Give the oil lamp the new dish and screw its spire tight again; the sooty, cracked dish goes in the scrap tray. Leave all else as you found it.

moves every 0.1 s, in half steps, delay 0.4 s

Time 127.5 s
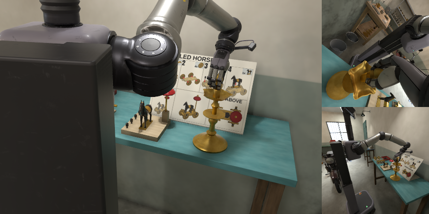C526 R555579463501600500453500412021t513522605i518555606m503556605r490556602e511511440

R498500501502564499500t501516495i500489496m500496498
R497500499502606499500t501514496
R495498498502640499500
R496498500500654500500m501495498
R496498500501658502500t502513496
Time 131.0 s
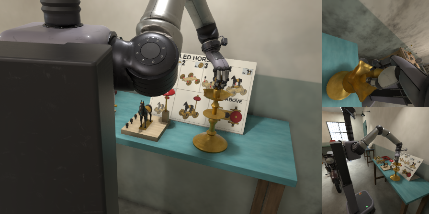C526 R555579465501600501540500408018t513524604i518553606m504555606r490547602e509497432

R496498500500436500500t500496500i499503500m500504500r500505500
R496498500500394500500t500494500i500508499m500506500r500509500e466450463
R496498497500360500500t499494500i500509499m500505500r500511500
R496496497500346500500i500506499r500511500
R495496498500342500500i500502500e471440436
R495498498499344498500i500499500
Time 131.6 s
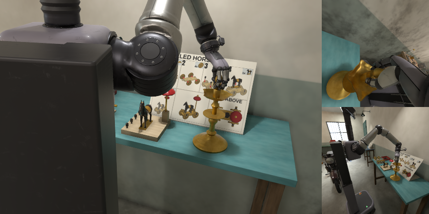C526 R555579466501600501558500418025t513520605i517557606m504559606r490551602e506493430

R493500499500350500500
R492502497500356500500
R492500497499358503500e434524530
R489498496498356501500
R490496498498352501500
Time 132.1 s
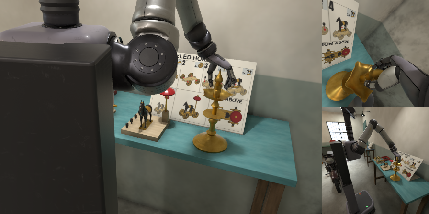C526 R554579467500600501599500511036t513515605i518564605m503563606r489563602e499482419

R496496500503348501500
R499496498503346501500
R500498496503344501500
R500498496501344502500
R498498496501344502500
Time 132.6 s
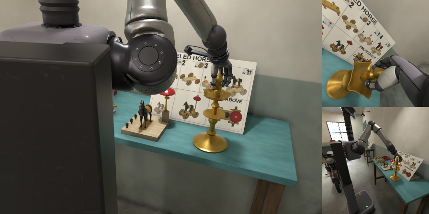C526 R550579466500600499543501590036t513515605i518563605m503563606r489564602e496486424

R500500496498344501500
R502500495500344500500
R503500496500344500500e552564530
R501498497498344501500
R502498499498344501500
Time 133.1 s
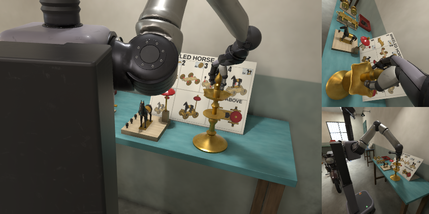C526 R550579463500600499439501579036t513515605i518563605m503563606r489564602e517492426

R502498499498344501500
R500498500500344500500e465552546
R500498500500344500500e429546550
R498498501500374500500e420538546
R496496500498422501500
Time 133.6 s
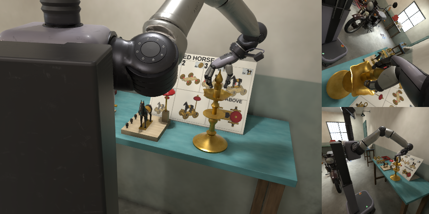C526 R553579462501600499402501481036t513515605i518563605m503563606r489564602e523504433

hold
R499498498
hold
hold
Rt500506500i500495500m500494499r500495500
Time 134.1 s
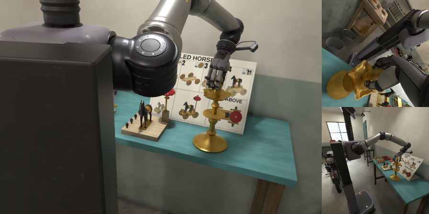C526 R554579463501600500451500413036t513515605i518563605m503563606r489564602e511511440

hold
Ri500495500m500494500r500494500
Rt500505500i500495500m500495500r500494500
Rt500504500i500495500m500495500r500494500
Rt500504500i500495500m500499500r500494500
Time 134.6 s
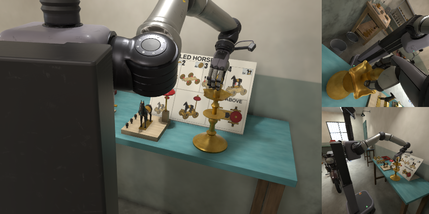C526 R555579463501600500453500412030t513518605i518561605m504560605r489561602e511511440

Rt500503499i500498499m500499499
R499498498500506500500t501508498i500496499m500497499r500497500
R499500498500522500500t501512496i500494498m500496498
R498498496500564500500t501509498m500496499
R498498496502608499500t501509498m500495499r500499500
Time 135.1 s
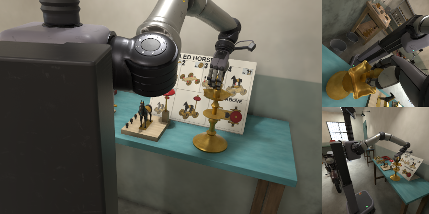C526 R555579463501600500453500412021t513522605i518556606m503556606r489552602e511511440

R496498495502640499500
R496498495500652500500
R495498498500658500500t502511497i499493498
R495498498501658502500t502513496m501495498e496444469
R496498500501660502500t502514496i499492498
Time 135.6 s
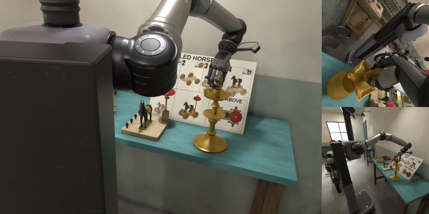C526 R554579462501600500424501435019t512523604i518555605m503555606r490550602e516510438

R496498500501658502500
R496498502500658500500
R496496502500658500500
R496498502500658500500
R498498501500658500500
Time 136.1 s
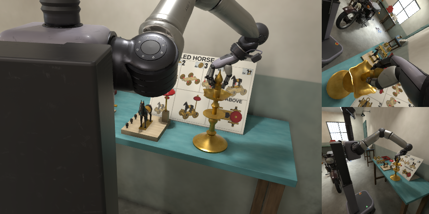C526 R551579462500600499408501539019t513524604i518555605m504555605r490549602e515500433

R499498503500658500500e391474482
R501498502502656499500e418458460
R501498502502648499500e452450448
R500500500500638500500
R503498501500628500500
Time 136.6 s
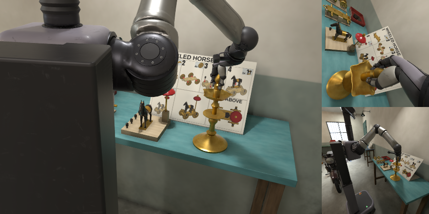C526 R550579465499600499494501600018t513523604i518555605m504555605r490549602e496492430

R503496501501622497500e562460454
R503496501501620497500
R502498499499628498500
R502500499498640501500e531530536
R502498499501652502500
